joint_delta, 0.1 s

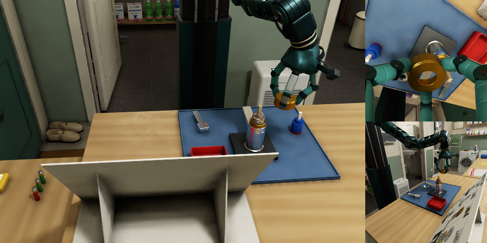R joints -3 51 52 31 -97 104, 632 62 1075, -2 -16 -99, -10 -98 16, 46, tips 0 -31 151, 28 16 151, -27 16 151. Torso joints 844. Base. Camera 1336 -332 1546, -80 13 -58, 16 99 0

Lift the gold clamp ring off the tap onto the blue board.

R464522426488595549485t500530485i464479477m537479477
